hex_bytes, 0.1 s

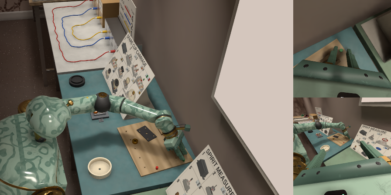R -54 1021 658, 40 22 89, 91 -24 -35, 110. L 278 1300 1126, 53 81 -25, -41 -2 -91, 29. Base. Camera 1347, 5 65 76, 100 -8 0

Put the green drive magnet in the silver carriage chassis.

8008008008008008000007EC801849800800800BD3800800800
